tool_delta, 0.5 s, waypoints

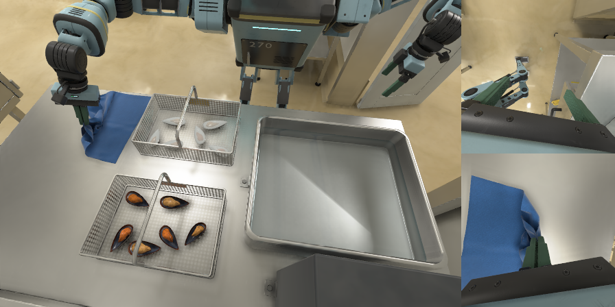R -487 559 475, -24 94 -24, -94 -29 -19, 2. L 560 559 645, -20 98 7, -33 0 -94, 110. Camera 1514, -1 85 52, 100 1 0

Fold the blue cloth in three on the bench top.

R488485510523499504499 L500500500
